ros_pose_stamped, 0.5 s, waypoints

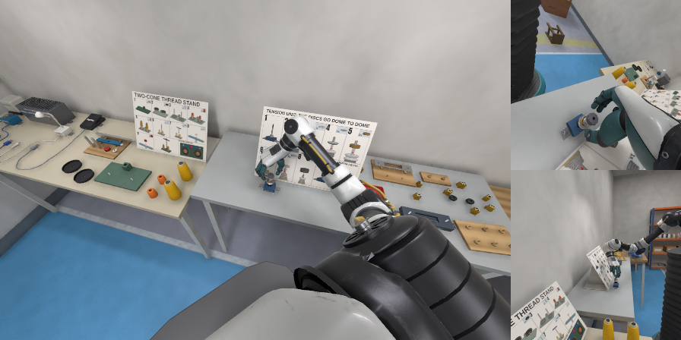R 425 -347 94, 0 0 -100, 28 96 0, 42, tips 14 18 125, 24 75 125, 7 75 125, -10 40 66, -21 39 60. Base. Head -32 50. Camera 58 -46 688, 54 -34 -77, -53 -85 0
pose: {position: {x: 0.4255, y: -0.3466, z: 0.0940}, orientation: {x: 0.141, y: 0.990, z: 0.000, w: 0.002}}
gripper: {position: 0.0422}
thumb: {thumb_x: 0.0144, thumb_y: 0.0178, thumb_z: 0.1246}
index: {index_x: 0.0235, index_y: 0.0750, index_z: 0.1254}
middle: {middle_x: 0.0066, middle_y: 0.0750, middle_z: 0.1254}
ring: {ring_x: -0.0098, ring_y: 0.0401, ring_z: 0.0660}
little: {little_x: -0.0210, little_y: 0.0388, little_z: 0.0596}
base: {forward: 0.0000, left: 0.0000, turn_left: 0.000}
head: {pan: -0.560, tilt: 0.873}

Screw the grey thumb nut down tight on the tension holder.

pose: {position: {x: 0.4238, y: -0.3473, z: 0.0937}, orientation: {x: 0.142, y: 0.990, z: -0.001, w: 0.001}}
gripper: {position: 0.0314}
thumb: {thumb_x: 0.0154, thumb_y: 0.0238, thumb_z: 0.1246}
index: {index_x: 0.0236, index_y: 0.0700, index_z: 0.1254}
middle: {middle_x: 0.0066, middle_y: 0.0700, middle_z: 0.1254}
ring: {ring_x: -0.0099, ring_y: 0.0401, ring_z: 0.0654}
little: {little_x: -0.0207, little_y: 0.0388, little_z: 0.0597}
base: {forward: -0.0001, left: -0.0001, turn_left: 0.000}
